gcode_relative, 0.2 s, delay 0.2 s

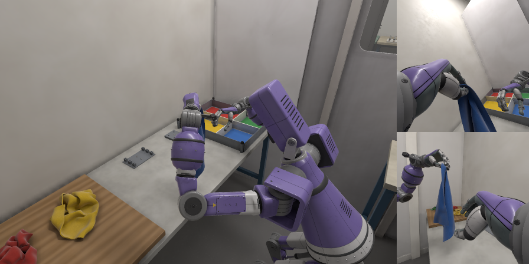R 524 -115 1096, -12 75 -65, 63 57 53, 44, tips 15 17 124, 21 77 125, 4 76 125, -13 75 122. L 528 83 1289, 35 -66 -67, -55 43 -72, 0, tips 17 -42 123, 21 -55 125, 4 -47 126, -13 -47 122. Base. Camera -76 853 1760, 52 -67 -52, -80 -60 -2

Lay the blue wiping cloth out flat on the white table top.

T1 G91 G1 X1.5 Y-8.6 Z-9.2 A2.8 B5.7 C-3.5 S50.0
